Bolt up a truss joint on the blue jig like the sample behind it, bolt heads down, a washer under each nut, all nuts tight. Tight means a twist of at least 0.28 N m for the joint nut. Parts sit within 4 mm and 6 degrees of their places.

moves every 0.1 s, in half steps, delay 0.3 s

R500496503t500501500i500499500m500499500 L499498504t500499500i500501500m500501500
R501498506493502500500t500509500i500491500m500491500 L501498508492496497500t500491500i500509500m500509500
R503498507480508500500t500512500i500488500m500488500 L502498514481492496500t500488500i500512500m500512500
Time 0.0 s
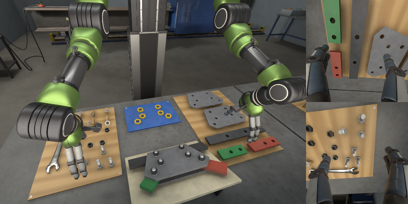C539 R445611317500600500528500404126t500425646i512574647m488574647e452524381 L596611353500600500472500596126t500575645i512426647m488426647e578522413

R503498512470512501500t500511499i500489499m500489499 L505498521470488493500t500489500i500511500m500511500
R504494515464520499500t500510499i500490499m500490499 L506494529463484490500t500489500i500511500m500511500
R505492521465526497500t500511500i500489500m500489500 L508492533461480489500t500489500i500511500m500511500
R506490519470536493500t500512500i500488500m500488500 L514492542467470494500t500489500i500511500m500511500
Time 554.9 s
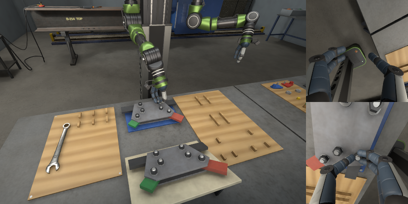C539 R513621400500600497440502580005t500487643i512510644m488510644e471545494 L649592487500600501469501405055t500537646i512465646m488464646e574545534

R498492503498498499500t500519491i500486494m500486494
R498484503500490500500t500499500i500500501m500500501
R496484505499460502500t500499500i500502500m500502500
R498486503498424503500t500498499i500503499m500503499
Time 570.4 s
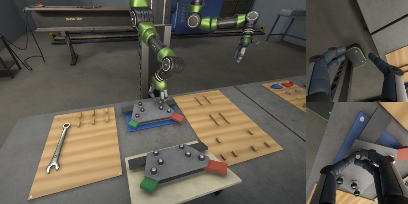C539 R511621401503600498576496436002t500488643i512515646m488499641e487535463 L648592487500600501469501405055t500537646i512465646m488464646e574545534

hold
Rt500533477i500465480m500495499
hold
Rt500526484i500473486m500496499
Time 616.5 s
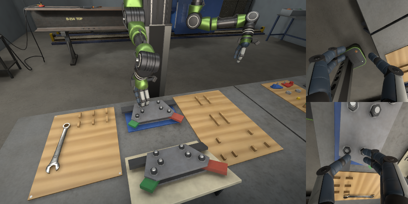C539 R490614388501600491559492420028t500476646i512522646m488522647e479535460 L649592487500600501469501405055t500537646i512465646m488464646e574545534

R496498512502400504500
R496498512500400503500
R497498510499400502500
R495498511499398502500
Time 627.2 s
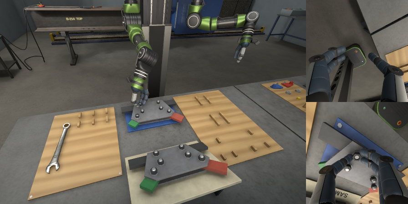C539 R489620394504600497563500577016t500482646i512515647m488515646e472544489 L649592487500600501469501405055t500537646i512465646m488464646e574545534

R499496504503650492500t500530483i500475488m500482491
R501496506503650492500t500530482i500473486m500482491
R501496506505648494500t500531481i500472485m500481490
R501496506506648492500
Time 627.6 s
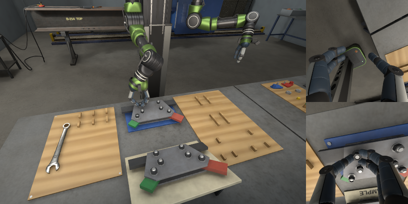C539 R488620393506600493600494500008t500486643i512513645m488509644e477541475 L648592486500600501469501405055t500537646i512465646m488464646e574545534

R504496505504648491500t500530482
R504496505504650491500
R505496504503650490500
R506496502504650488500
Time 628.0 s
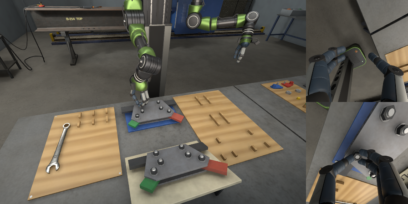C539 R488620394503599490568491428007t500486643i512513645m488508644e477538466 L648592487500600501469501405055t500537646i512465646m488464646e574545534

R504496501504650488500
R506496499502650487500
R506496499501650488500
R504496498501650488500
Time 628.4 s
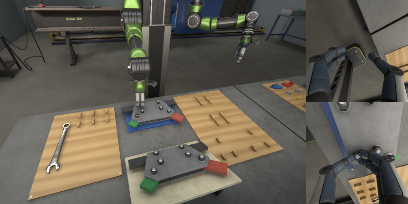C539 R488620394500600490494490401007t500486643i512513646m488508643e474537464 L648592487500600501469501405055t500537646i512465646m488464646e574545534

R505496496501650488500
R504496495499652487500t500529484i500471484m500483492
R504496495498652489500
R501496496498652489500
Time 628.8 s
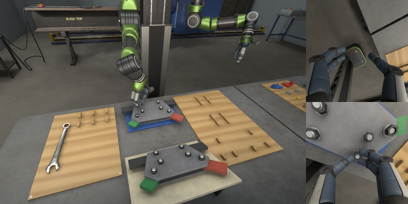C539 R488621395497600492430492429006t500487643i512513646m488507643e471539469 L649592487500600501469501405055t500537646i512465646m488464646e574545534

R499496494498650489500
R496496495498650489500t500525486i500471484m500494496
R494496498495644489500t500522489i500475487m500501501
R493496500495636489500t500519491i500477489m500505503
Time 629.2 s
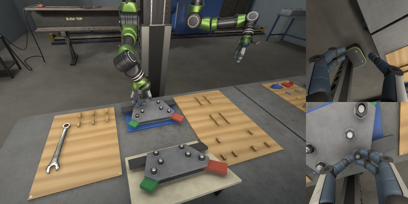C539 R489621394496600496401497513000t500488642i512515646m488495638e469544484 L649592487500600501469501405055t500537646i512465646m488464646e574545534

R494496501496606492500t500518492i500478490m500506504
Rt500516493m500507504
R494496501497530498500t500515494i500480491m500508504
R494498501496512499500t500513495i500483493
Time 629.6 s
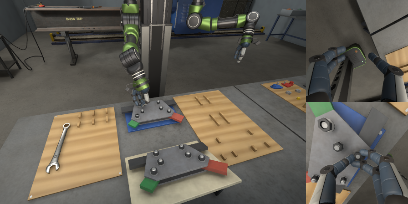C539 R489620394498600499438500579000t500487643i512514646m488493636e469545493 L649593487500600501469501405055t500537646i512465646m488464646e574545534

Rt500512495i500484493m500509505
Rt500510496i500485494m500509505
Rt500509497m500510505
Rt500508497
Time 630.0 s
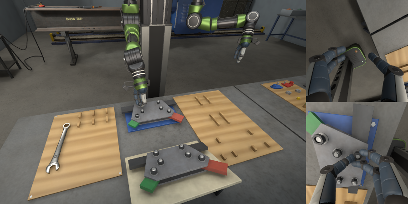C539 R489620394500600498455502589000t500487644i512515646m488494637e469545494 L649592487500600501469501405055t500537646i512465646m488464646e574545534

R493496503499498502500t500504498i500493497m500504502
R494492501499496502500t500500499i500501500m500499500
R494492501500472503500t500499500i500502500m500501500
R494492501499436504500t500498500i500503500m500503501
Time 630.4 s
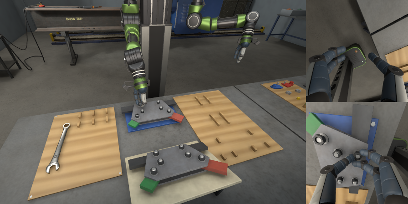C539 R489620394500600497456503590001t500486644i512515646m488495637e469545495 L649592487500600501469501405055t500537646i512465646m488464646e574545534

R496496502498402506500t500498500i500504500m500504501
R499496502498378506500t500494500i500505500m500516505
R502498501498366506500t500493500m500524508
R501498498498360506500t500494500m500531510
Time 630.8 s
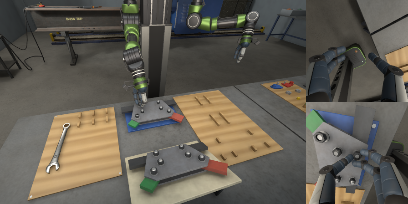C539 R489619394499600498445501583005t500483645i512517646m488495636e469545494 L649592487500600501469501405055t500537646i512465646m488464646e574545534

R502500501498356506500t500499501m500532510
R499504502498356506500i500501500m500531509
R498508503501356506500m500530508
R497500500501356506500m500501501
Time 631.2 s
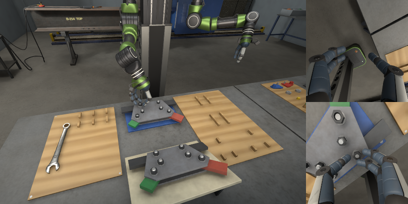C539 R489618394496600495402497520023t500475645i512521646m488510640e469543483 L649592487500600501469501405055t500537646i512465646m488464646e574545534

R499496502501356508500m500488499
R499496504501356508500m500486498
R501496506501358508500m500491499
R499496504501358508500m500496499
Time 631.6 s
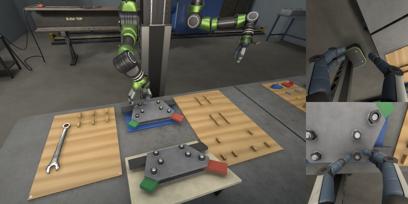C539 R489620394498600491417493445034t500477646i512522646m488534648e470540471 L649592486500600501469501405055t500537646i512465646m488464646e574545534

R500496503501358508500
R499498502500358510500
R499498504500358510500
R499498502500356510500
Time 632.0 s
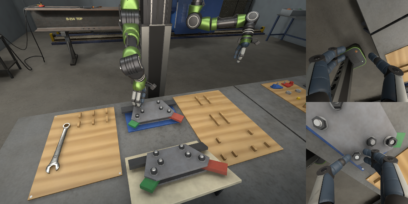C539 R489619394500599490471490405028t500477646i512522646m488523647e473538466 L649592487500600501469501405055t500537646i512465646m488464646e574545534

R499498502500356510500
R499498502500356510500
R498498503499358512500
R499498502497358510500
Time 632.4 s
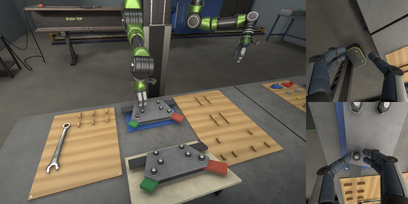C539 R489619394504599490555490417028t500477646i512522646m488522647e477538466 L649592487500600501469501405055t500537646i512465646m488464646e574545534

R498498503497358510500
R498498503497356510500
R498498503497356510500
R499498502497356510500
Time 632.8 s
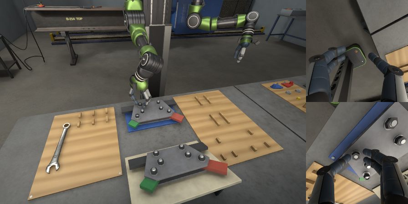C539 R489619394505600493598493480028t500477646i512522646m488522647e477541475 L649592487500600501469501405055t500537646i512465646m488464646e574545534

R499498502496368509500
R497502500495396506500
R497504500495430504500
R497502500496462502500
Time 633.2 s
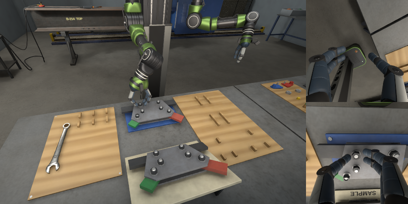C539 R489619394505600497588497547028t500477646i512522646m488522647e475543483 L649592487500600501469501405055t500537646i512465646m488464646e574545534

hold
hold
hold
hold
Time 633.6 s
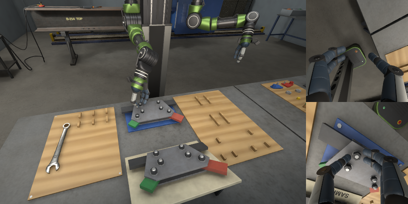C539 R489620394503600497557501582028t500477646i512522646m488522647e472545490 L649592487500600501469501405055t500537646i512465646m488464646e574545534

R499500504501514498500t500503500i500498500m500498500
R499502504500528497500t500506500i500496500m500495500
R498502503500534497500i500496500
R499502502500536497500t500506500i500496500m500495500
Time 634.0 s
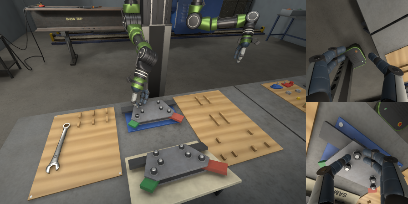C539 R489620394503600496556501583028t500477646i512522646m488522647e472545491 L649592487500600501469501405055t500537646i512465646m488464646e574545534

R499500502501562496500t500500499i500496500m500495500
R499500502502594494500i500496500
R499500504503620492500t500510496i500495498m500495498
R498498503503634492500t500522491i500488495m500487494
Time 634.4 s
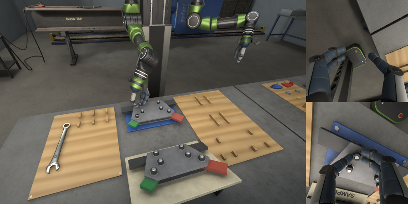C539 R488620394504600496570500572018t500482646i512518646m488517647e472544489 L649592487500600501469501405055t500537646i512465646m488464646e574545534

R498498503503638492500t500532483i500479490m500479489
R498498503503640492500t500532480i500478489m500479489
R500496503503640492500t500529482i500480490m500480490
R503496502505642494500t500524486i500483492m500483492
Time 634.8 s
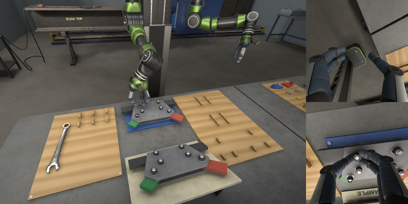C539 R488621394506600494599496516008t500486644i512512645m488511644e475543481 L649592486500600501469501405055t500537646i512465646m488464646e574545534

R503496502505642494500t500523488i500484493m500484493
R504496501503642492500t500522489i500485494
R503496500504640491500t500521489i500486494m500485493
R503496500503640490500t500520490i500487494m500486493
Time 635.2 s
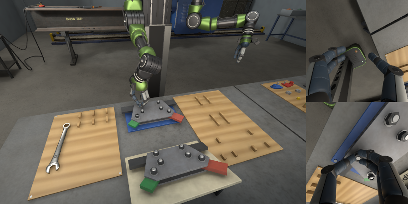C539 R488621394504600491582491443003t500489643i512510644m488510644e477539470 L648592487500600501469501405055t500537646i512465646m488464646e574545534

R501498498503642490500t500518492i500489495m500488495
R501498498503642490500t500516492i500490495m500488495
R501498498503642490500t500515493m500489495
R501498498501642488500i500490496
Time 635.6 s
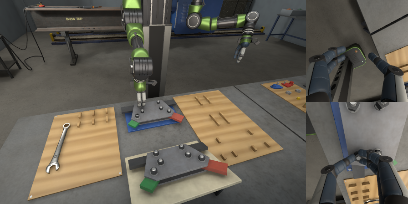C539 R488621395501600490519490402005t500489643i512511645m488512645e476537464 L649592487500600501469501405055t500537646i512465646m488464646e574545534

R501498498501644488500
R498498499501644488500t500517493i500488495m500487495
R498498499501644488500t500518492i500487494m500486494
R497500500498644489500
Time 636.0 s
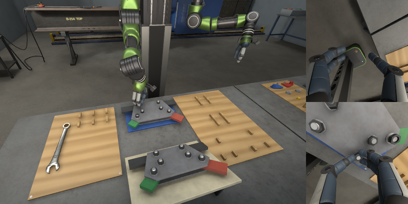C539 R489621395498600492445492417007t500488643i512512645m488512645e472538466 L649592487500600501469501405055t500537646i512465646m488464646e574545534

R497500500498644489500t500517492i500489495m500488496
R497498500498644489500
R496500502498642489500t500516492i500490495m500490496
R496500502498642489500
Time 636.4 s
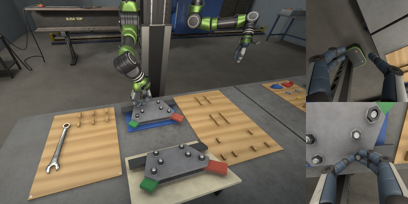C539 R489620394496600495401496489007t500487644i512512645m488511644e469542479 L649592487500600501469501405055t500537646i512465646m488464646e574545534

R495500504497638490500
R496498505497630490500t500519491i500489495m500489496
R498498503496600492500t500521490i500488495m500488495
R499498502496560495500t500522489m500487495
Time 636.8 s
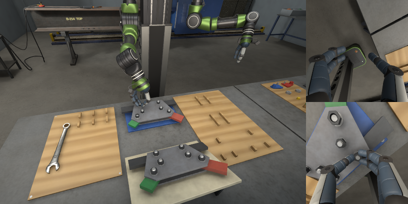C539 R489621394498600498416499554007t500487644i512511645m488511644e469544487 L649592486500600501469501405055t500537646i512465646m488464646e574545534

hold
R499498504t500521490m500488495
R499498504497504500500
hold
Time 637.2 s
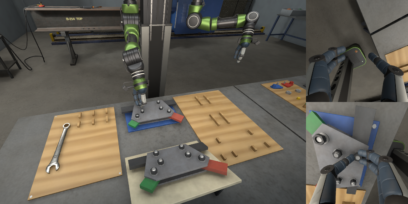C539 R489620393500600498453502588007t500487644i512511644m488511644e469545494 L649592486500600501469501405055t500537646i512465646m488464646e574545534

Rt500520491i500489496m500489496
Rt500518492i500490496m500490496
R499494504t500508496i500496498m500495498
R498490506499496502500t500499500i500500499m500500499
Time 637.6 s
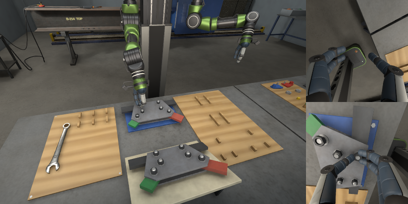C539 R489620393500600497455502589007t500487644i512511645m488511644e469545494 L648592486500600501469501405055t500537646i512465646m488464646e574545534

R499488504499470502500t500498500i500502500m500502500
R499490504499432504500t500498500i500503500m500503500
R500492503498400506500t500498499i500503500m500504500
R500496500498376506500t500496500i500506501m500507501
R500500500498366506500t500495500i500506501
R501498498496360505500t500496500i500506501m500505501
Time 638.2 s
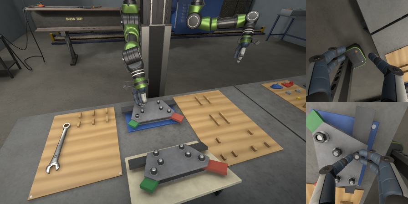C539 R489619394499600498444501583014t500482645i512514645m488513645e469545494 L649592487500600501469501405055t500537646i512465646m488464646e574545534

R501498498496358505500t500498500m500504501
R501498498498356506500
R500498500500356507500i500501501
R500496503500356507500
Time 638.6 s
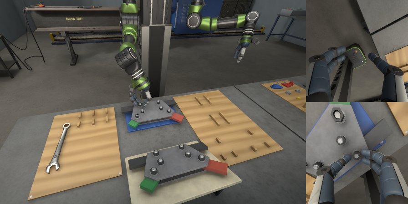C539 R489620394496600496404498528025t500477645i512520646m488519645e469544486 L649592487500600501469501405055t500537646i512465646m488464646e574545534

R499496504501358508500
R499496504501358508500
R498496503501358508500
R498496503501358508500
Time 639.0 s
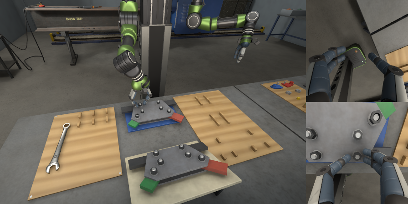C539 R489620394497600491413493451028t500476645i512522647m488522646e470541474 L649592487500600501469501405055t500537646i512465646m488464646e574545534

R499496502500358510500
R499498502500358510500
R498498503500356510500
R498498503500356510500
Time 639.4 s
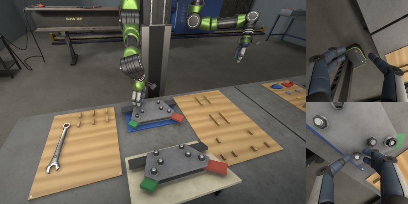C539 R489619394501599490482490402028t500476645i512522647m488522646e474537465 L649592487500600501469501405055t500537646i512465646m488464646e574545534

R499498504500356510500
R499498504499358512500
R498498503499358512500
R499498502497358510500
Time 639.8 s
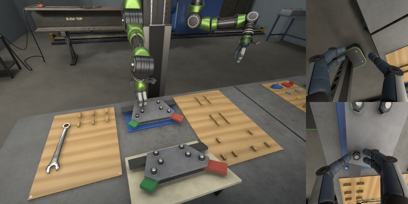C539 R489619394504599490548490413028t500476645i512522647m488522646e477537465 L649592487500600501469501405055t500537646i512465646m488464646e574545534

R499498502497356510500
R498498503497356510500
R496498502497356510500
R496498502497358510500
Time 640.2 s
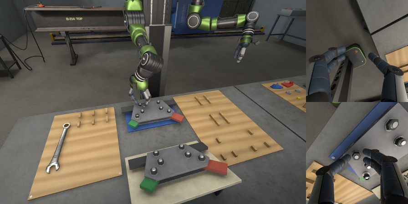C539 R489619394505600493596493472028t500476645i512522647m488522646e477540473 L649592487500600501469501405055t500537646i512465646m488464646e574545534

R497498500496372509500
R497502500495400506500
R498504499495432504500
hold
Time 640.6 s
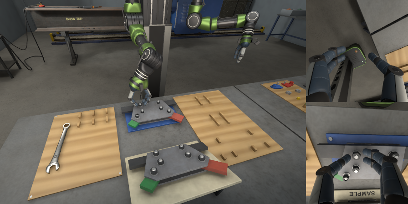C539 R489619394504600497583498556028t500476645i512522647m488522646e473544487 L649592487500600501469501405055t500537646i512465646m488464646e574545534

hold
R499500502500494500500
hold
hold
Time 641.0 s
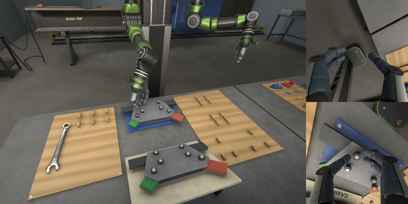C539 R488620394503600497557501582028t500476645i512522647m488522646e472545490 L649592487500600501469501405055t500537646i512465646m488464646e574545534

hold
R499500502498492499500t500504501i500494500m500496501
R499502502497488500500
R499502502497494500500t500505500i500494500m500495500
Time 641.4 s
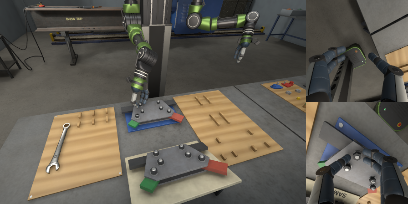C539 R488620394503600497555501584028t500476645i512522647m488522646e472545491 L649592487500600501469501405055t500537646i512465646m488464646e574545534

R499502502498510499500t500506500i500496500m500494500
R499502502501550496500t500506498i500495499m500495499
R499502502502592494500t500518492i500486494m500486494
R499502502503624492500t500505499i500496499m500497499
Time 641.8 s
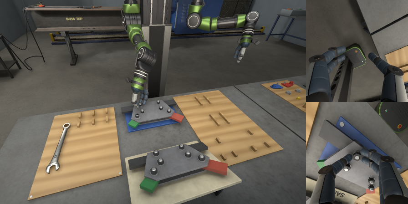C539 R488620394503600496553502585017t500482646i512515647m488517647e471545491 L649592487500600501469501405055t500537646i512465646m488464646e574545534

R499500502502640494500t500511496i500493497m500493498
R500498503502646494500t500517492i500489495m500489496
R500500503502648494500t500516493i500488495
R500498503502648494500t500512495i500491497m500494498
